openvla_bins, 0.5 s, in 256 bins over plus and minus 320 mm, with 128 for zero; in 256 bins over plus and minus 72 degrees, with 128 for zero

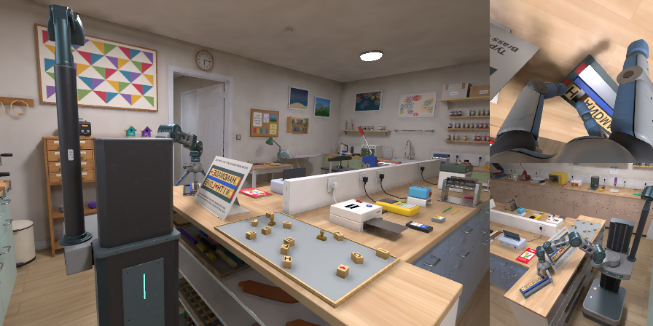R -322 148 1584, -3 99 13, -22 -13 97, 30, tips 0 -24 158, 119 0 143, 0 25 157, -119 0 143. Base. Camera 417, 3 -99 -13

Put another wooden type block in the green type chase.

126 113 103 129 87 123 35 128 130 127 128 128 128 128 127 127 128 128 128 128 128 128
